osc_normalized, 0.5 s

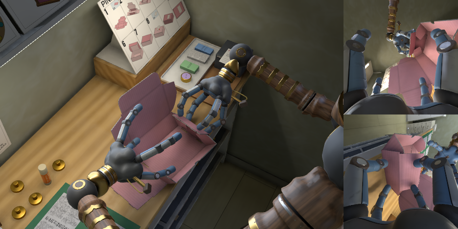R 546 -92 873, 14 82 -56, 76 27 59, 99, tips 0 -60 179, 59 0 179, 0 59 179, -59 0 179. L 579 114 973, -17 -98 -10, -68 19 -71, 195, tips 0 110 179, 109 0 179, 0 -110 179, -109 0 179. Base. Camera 171 737 1983, 32 -56 -77, -85 -53 4

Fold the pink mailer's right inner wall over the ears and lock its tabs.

[0.000, 0.000, 0.000, 0.000, 0.000, 0.000, -0.02, 0.000, 0.000, 0.000, 0.006, 0.003, -0.001, 0.000, 0.000, 0.000, 0.000, 0.000, 0.000, -0.005, 0.033, -0.038, 0.000, 0.000, 0.000, -1.00, 0.000, 0.000, 0.000, 0.000, 0.000, 0.000, 0.000, 0.000, 0.000, 0.000, 0.000, 0.000, 0.000, 0.000, 0.000]
